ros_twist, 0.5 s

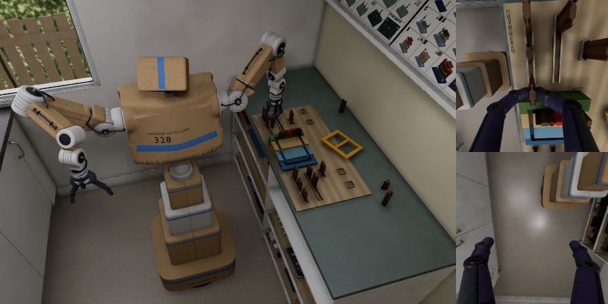R 254 -381 269, 0 0 -100, 0 100 0, 126, tips 0 -74 146, 0 74 147. L -151 550 127, -1 0 -100, 2 100 0, 6, tips 0 12 145, 0 -10 146. Base. Camera 1193 -68 1390, -67 18 -72, 27 96 -1

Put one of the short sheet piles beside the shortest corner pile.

right_twist: {linear: {x: 0.002, y: 0.000, z: -0.001}, angular: {x: 0.00, y: 0.00, z: 0.00}}
right_gripper: {position: 0.126}
right_thumb: {thumb_x: 0.000, thumb_y: 0.000, thumb_z: 0.000}
right_index: {index_x: 0.000, index_y: 0.000, index_z: 0.000}
left_twist: {linear: {x: 0.091, y: 0.087, z: 0.095}, angular: {x: 0.00, y: 0.00, z: 0.00}}
left_gripper: {position: 0.000}
left_thumb: {thumb_x: 0.000, thumb_y: 0.000, thumb_z: 0.000}
left_index: {index_x: 0.000, index_y: 0.000, index_z: 0.000}
cmd_vel: {linear: {x: 0.000, y: 0.000}, angular: {z: 0.000}}
